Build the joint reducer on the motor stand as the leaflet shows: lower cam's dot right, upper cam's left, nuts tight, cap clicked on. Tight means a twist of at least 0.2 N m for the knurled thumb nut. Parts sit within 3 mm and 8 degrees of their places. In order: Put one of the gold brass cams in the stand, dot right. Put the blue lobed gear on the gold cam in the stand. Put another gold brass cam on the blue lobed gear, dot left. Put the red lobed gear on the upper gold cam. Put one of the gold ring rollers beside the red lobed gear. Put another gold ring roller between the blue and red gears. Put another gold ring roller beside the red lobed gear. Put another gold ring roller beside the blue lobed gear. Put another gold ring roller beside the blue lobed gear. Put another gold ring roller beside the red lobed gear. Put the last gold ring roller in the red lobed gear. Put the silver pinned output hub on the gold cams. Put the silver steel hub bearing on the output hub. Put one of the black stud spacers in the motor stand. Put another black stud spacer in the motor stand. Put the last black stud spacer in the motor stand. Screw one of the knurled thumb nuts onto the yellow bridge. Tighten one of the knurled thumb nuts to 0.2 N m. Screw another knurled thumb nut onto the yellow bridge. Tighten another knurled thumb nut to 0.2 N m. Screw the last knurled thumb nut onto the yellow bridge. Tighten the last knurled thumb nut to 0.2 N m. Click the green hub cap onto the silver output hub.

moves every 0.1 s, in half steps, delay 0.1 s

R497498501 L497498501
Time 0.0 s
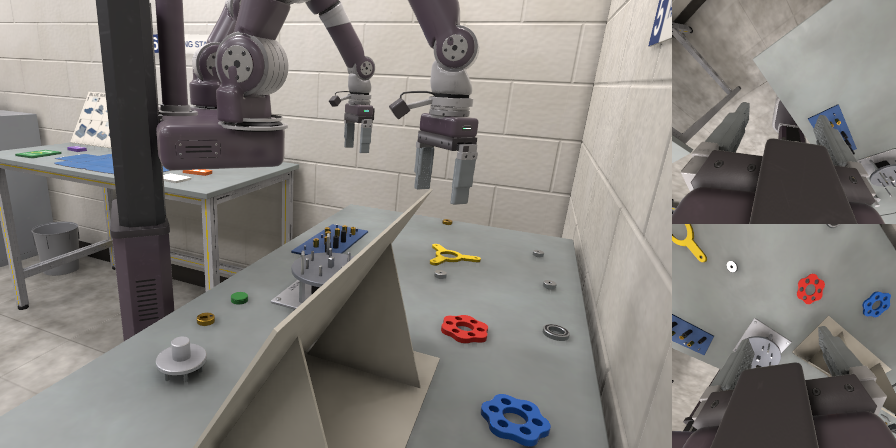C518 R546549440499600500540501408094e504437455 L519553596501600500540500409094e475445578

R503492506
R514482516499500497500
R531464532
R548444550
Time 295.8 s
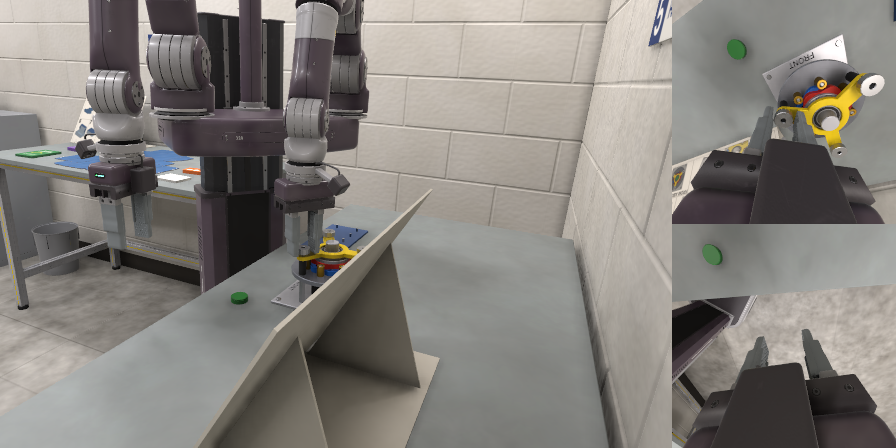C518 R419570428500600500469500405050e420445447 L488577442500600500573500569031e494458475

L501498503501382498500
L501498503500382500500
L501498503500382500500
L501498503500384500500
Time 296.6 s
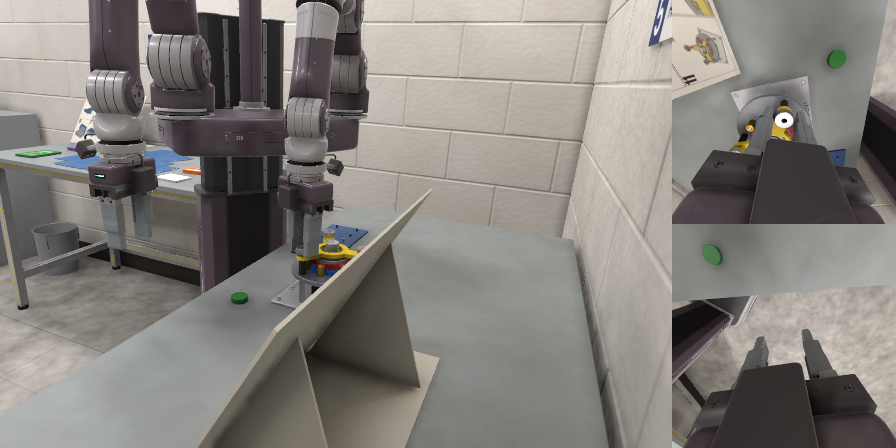C518 R419570428500600500469500405050e420445447 L488577442500600500417500555031e494458475

L499498502500382500500
L501498503500382500500
L501500503500382500500
L501498503500382500500
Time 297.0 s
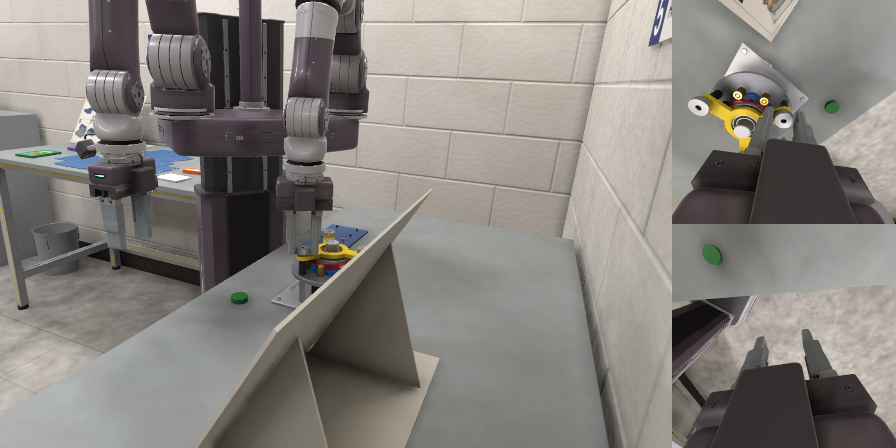C518 R419570428500600500469500405050e420445447 L488577442500600500402500480031e494458475

L501498503498384499500
L501498503498384499500
L501498503500382500500
L501498503500382500500
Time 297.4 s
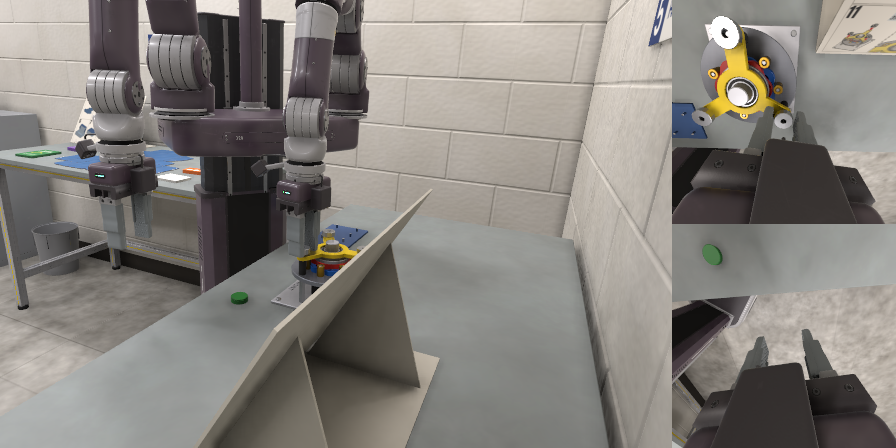C518 R419570428500600500469500405050e420445447 L488577442500600500465500406031e494458475

L501498503500382500500
L501498503500382500500
L501498503498382499500
L501498503498384499500
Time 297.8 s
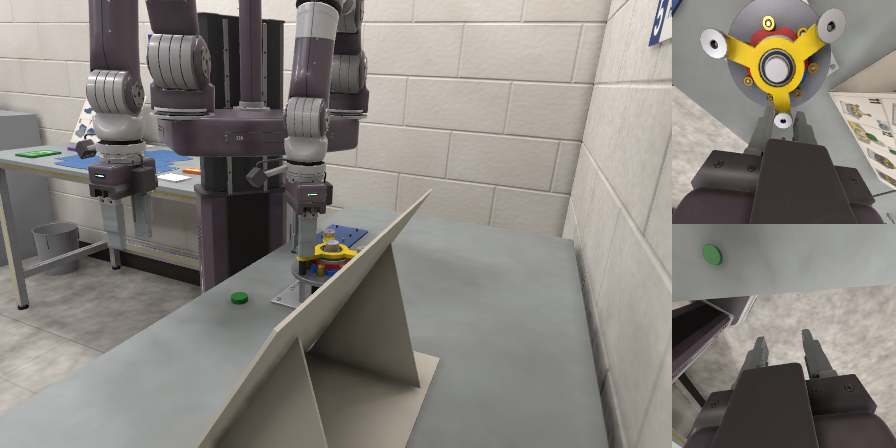C518 R419570428500600500469500405050e420445447 L488577442500600500542500409031e494459475

L499498502500392500500
L500498500500432500500
L502498501500476500469
hold
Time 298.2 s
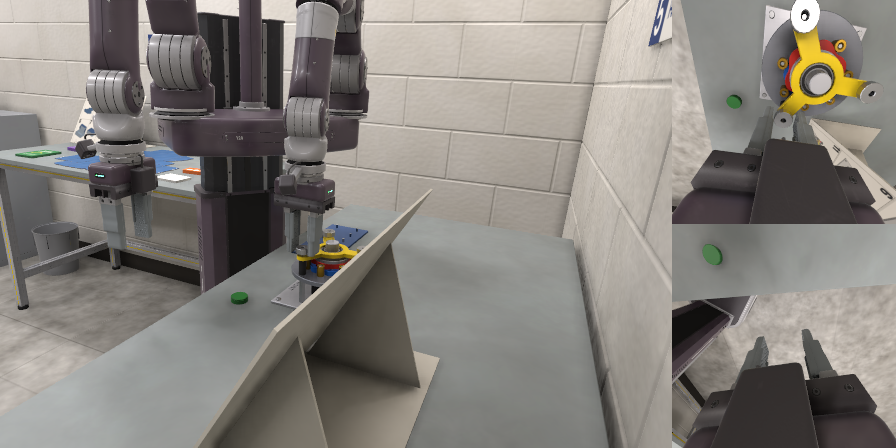C518 R419570428500600500469500405050e420445447 L488576441500600500593500462031e494459475

hold
hold
L503500504498510499500
L503500504498550499500
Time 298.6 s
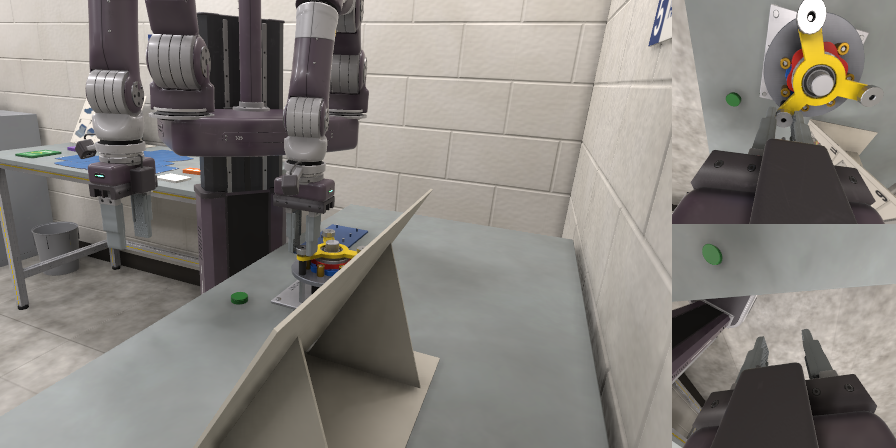C518 R419570428500600500469500405050e420445447 L488576442499600500592500462024e494458475

L503500504500594500500
L503500504500616500500
L504500502500620500500
L504500502500620500500
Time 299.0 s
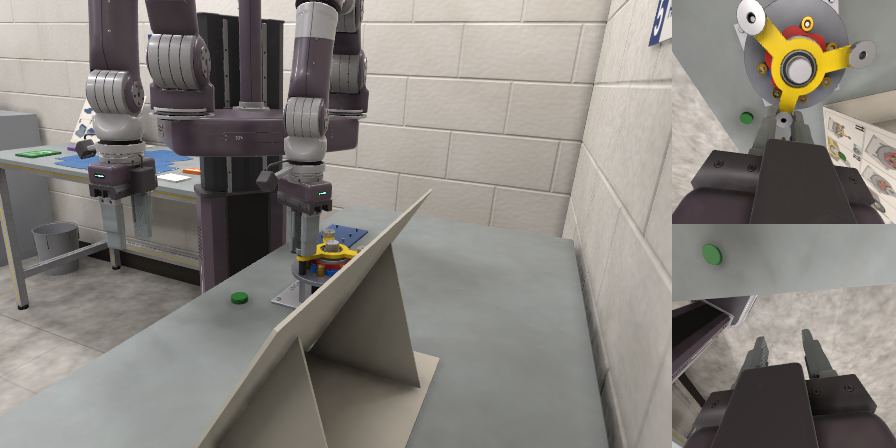C518 R419570428500600500469500405050e420445447 L488577442500600500556500417024e494459476

L504500502500620500500
L504500502500620500500
L504498502500620500500
L504500502500620500500
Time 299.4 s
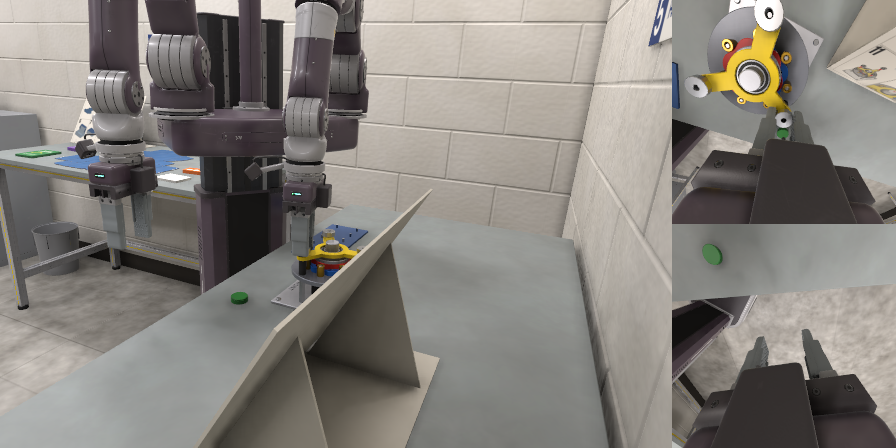C518 R419570428500600500469500405050e420445447 L488577442500600500460500409024e494459476

L504500502500620500500
L502500501500618500500
L502500501500620500500
L502500501500620500500
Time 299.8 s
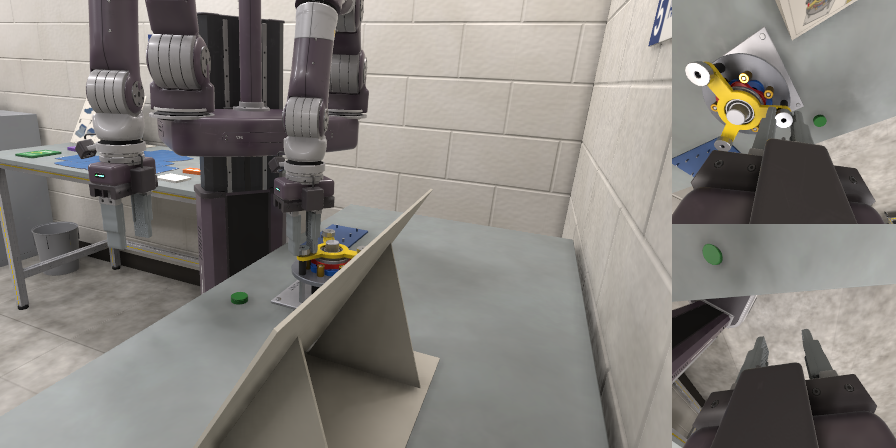C518 R419570428500600500469500405050e420445447 L488577442500600500403500474024e494459476

L502498501500620500500
L502498501500620500500
L502500501500620500500
L502500501500620500500
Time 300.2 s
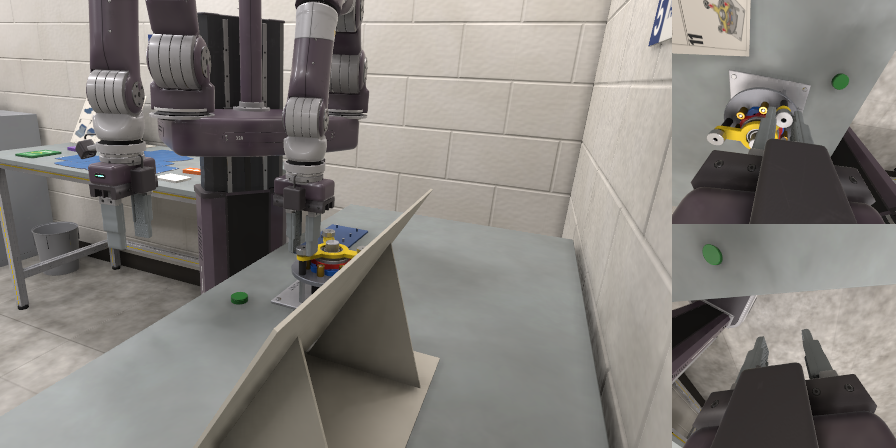C518 R419570428500600500469500405050e420445447 L488577442500600499420500560024e494459476

L502500501502620501500
L502498501502618501500
L502498501500618500500
L502498501499620502500
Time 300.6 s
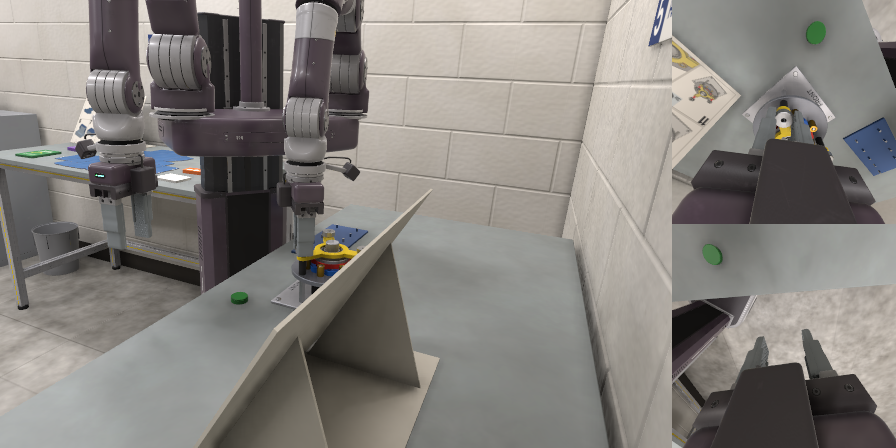C518 R419570428500600500469500405050e420445447 L488577442500600500486500599024e494459476

L502498501499620502500
L501498503500618500500
L501498503500618500500
L501498503500618500500
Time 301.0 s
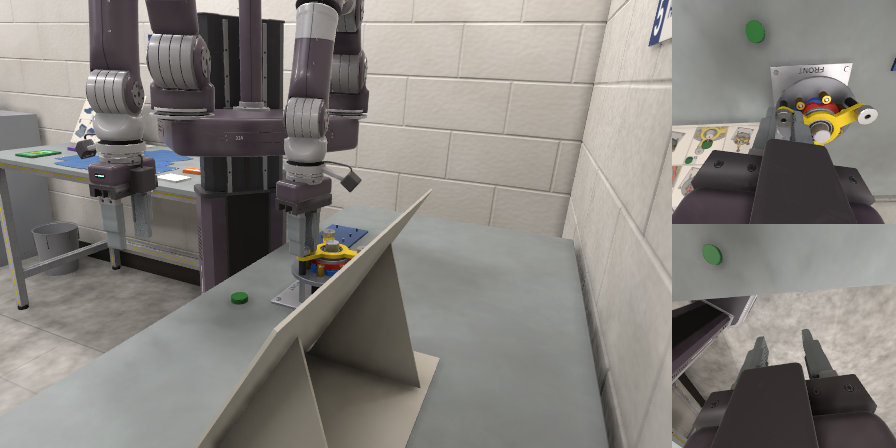C518 R419570428500600500469500405050e420445447 L488577442500600500577500564024e494459476

L501498503499610502500
L501498503499568502500
L501498503500524500500
hold
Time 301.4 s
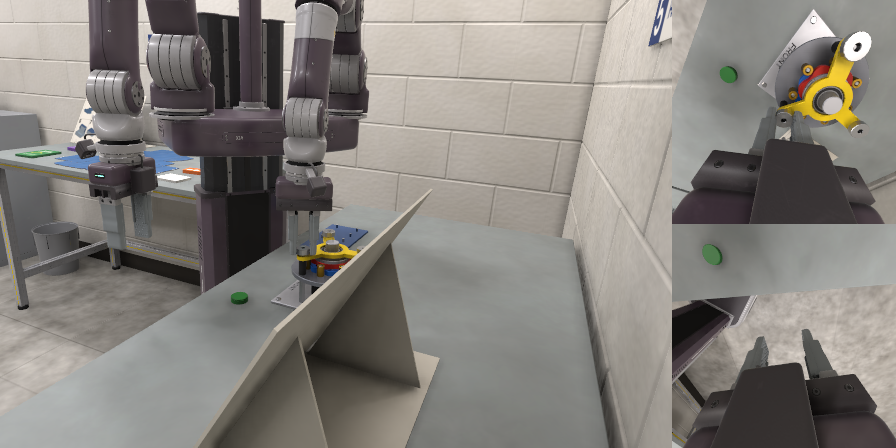C518 R419570428500600500469500405050e420445447 L488577442500600500600500506024e494459476

hold
L501498503500498500510
L501498503500498500507
hold
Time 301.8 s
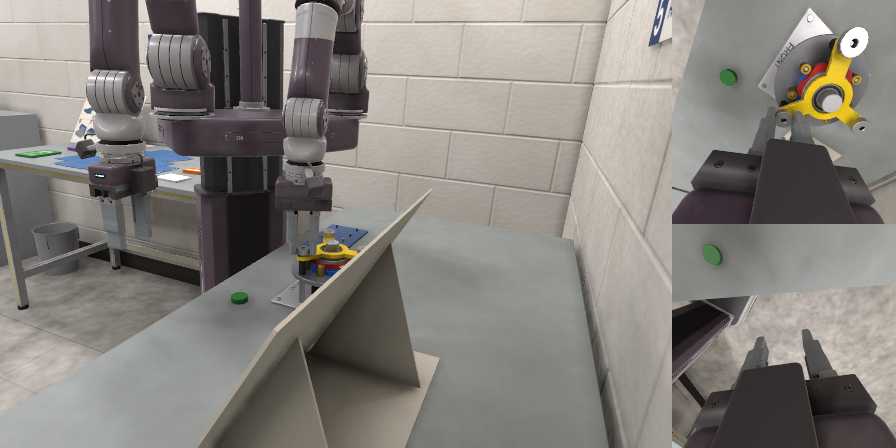C518 R419570428500600500469500405050e420445447 L488577442500600500600500505034e494459476

hold
L501500503500492500500
L501500503500452500500
L501498503500408500500
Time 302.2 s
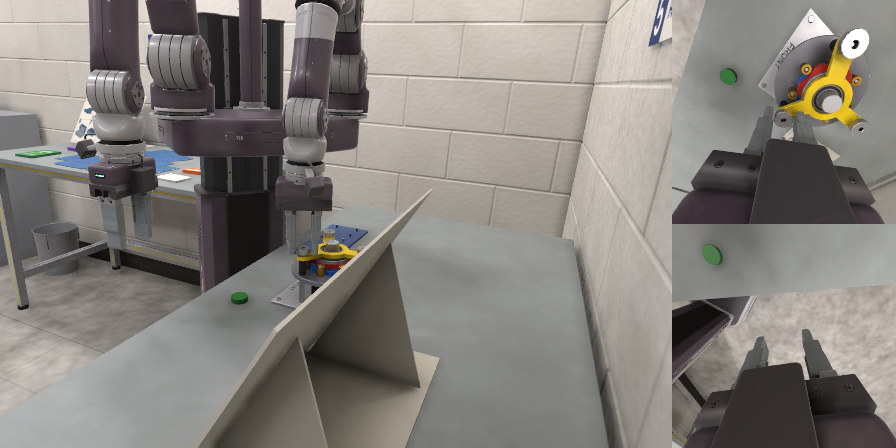C518 R419570428500600500469500405050e420445447 L488577442500600500599500513031e494459476

L501496503498388499500
L501498503498382499500
L501498503500382500500
L502498501500384500500
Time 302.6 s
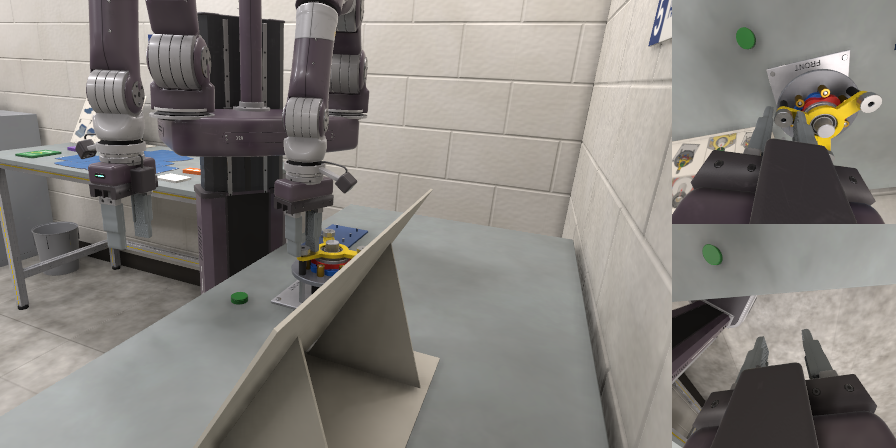C518 R419570428500600500469500405050e420445447 L488577442500600500565500576031e494459476

L502498501500384500500
L501498503500384500500
L501498503500384500500
L501498503500384500500
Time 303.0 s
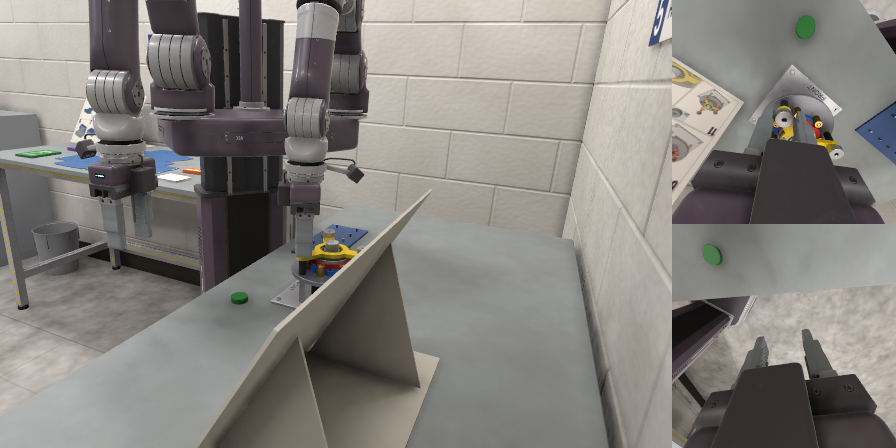C518 R419570428500600500469500405050e420445447 L488577442500600500471500596031e494459476

L501498503501384498500
L499498502501384498500
L499498502498384499500
L501498503498384499500
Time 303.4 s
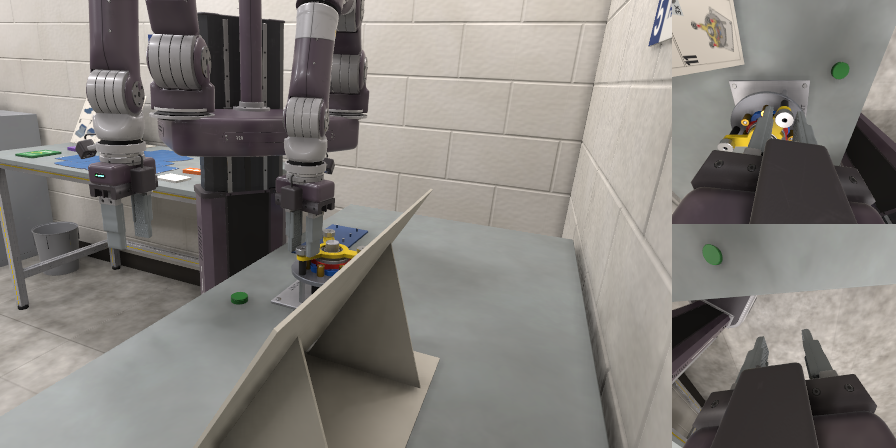C518 R419570428500600500469500405050e420445447 L488577441500600500407500538031e494459476

L501498503500384500500
L501498503500392500500
L501498503500432500500
L501498503499476502469
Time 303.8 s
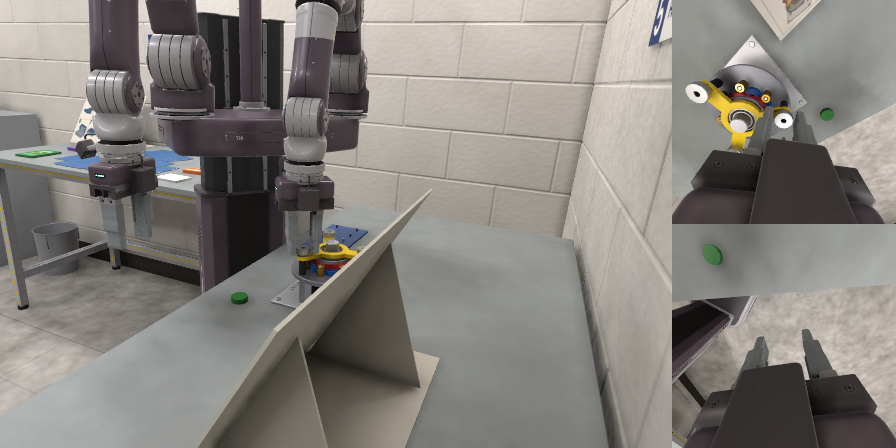C518 R419570428500600500469500405050e420445447 L488577442500600500407500464031e494459476

hold
hold
hold
hold
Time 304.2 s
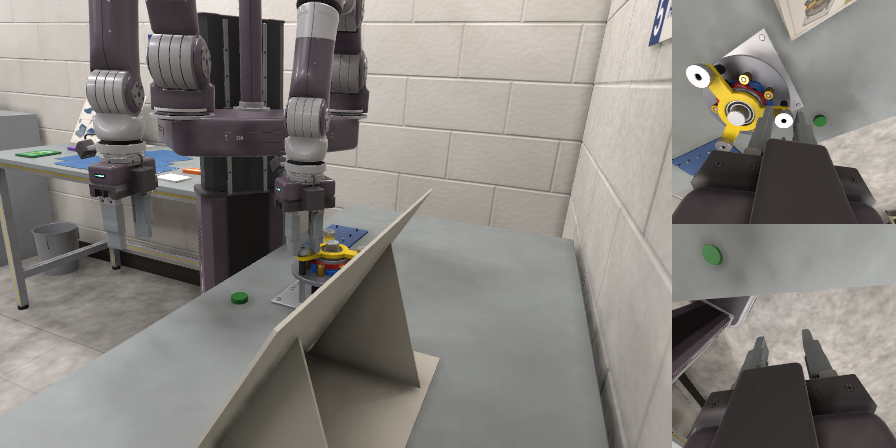C518 R419570428500600500469500405050e420445447 L488576442500600500411499455031e494459476

hold
L501500503501508498500
L501500503501544498500
L501500503500584500500
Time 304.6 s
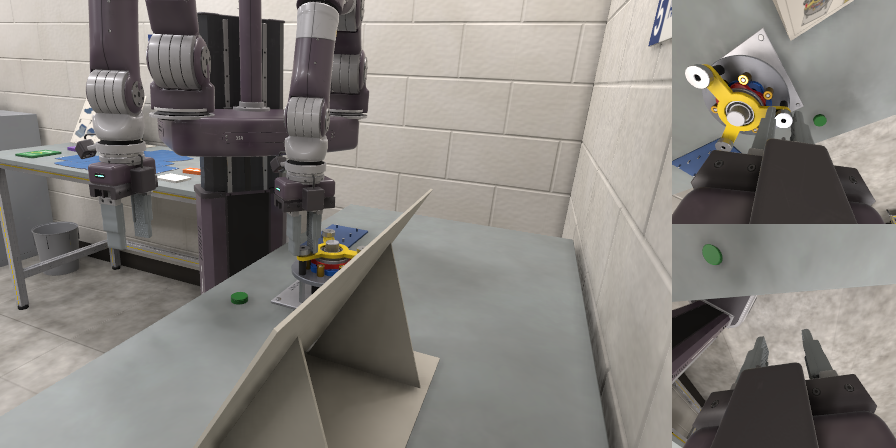C518 R419570428500600500469500405050e420445447 L488577441500600500408500461025e494459476

L501500503500602500500
L503500504500604500500
L503500504500604500500
L503500504500604500500
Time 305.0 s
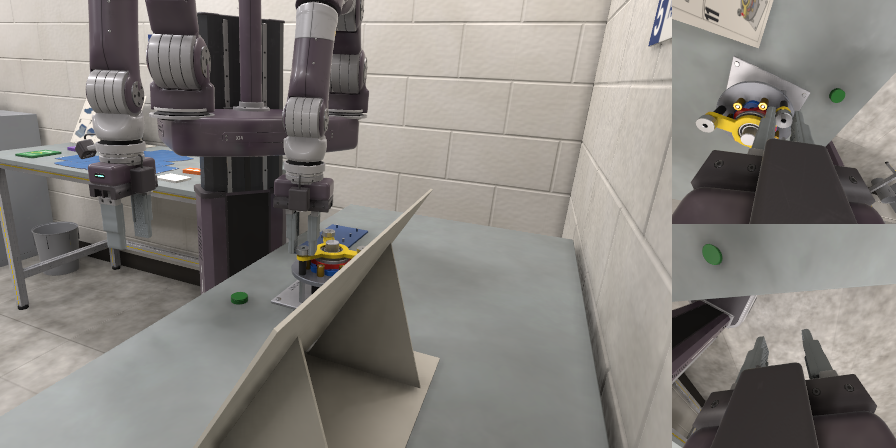C518 R419570428500600500469500405050e420445447 L488577441500600500406500535025e494459476

L503500504500604500500
L503498504500604500500
L503498504500604500500
L504500502500604500500
